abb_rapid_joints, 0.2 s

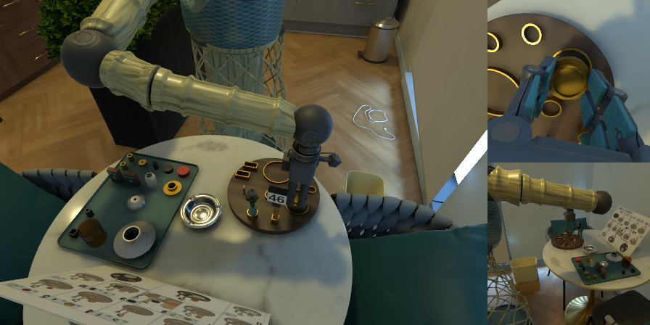R joints 78 27 84 93 78 80 6, 750 -4 827, -1 -1 -100, 88 -48 0, 43. Torso joints 716. Camera 1170 -229 1431, -68 13 -72, 22 98 -3
MoveAbsJ [77.5,26.7,84.1,92.6,78.4,79.6,5.9], vmax, fine, tool0;
g_MoveTo 42.6;
Set_torso [716.4];

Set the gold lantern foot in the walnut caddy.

MoveAbsJ [77.0,26.3,83.6,91.8,77.6,78.5,5.8], vmax, fine, tool0;
g_MoveTo 33.0;
